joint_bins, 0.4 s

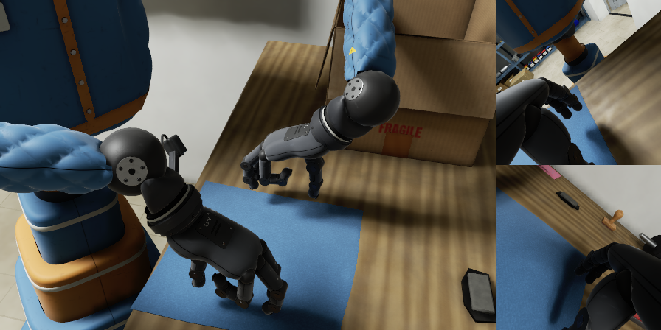R joints 71 2 -92 68 -131 48 -143, 542 113 50, 0 0 -100, 76 65 0, 81, tips 17 -2 124, 28 95 125, 6 95 124, -13 40 66. L joints 83 49 -111 83 -54 76 63, 403 287 44, -3 -2 -100, 75 66 -3, 80, tips 17 1 123, 28 -95 124, 6 -95 124, -13 -40 67. Torso joints 459. Camera 878 -73 560, -67 41 -63, 52 85 0

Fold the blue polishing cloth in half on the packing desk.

127 128 128 127 128 127 128 214 128 128 128 128 128 128 128 128 128 128 128 128 129 130 127 136 124 124 132 212 128 128 128 128 128 128 128 128 128 128 128 128 128
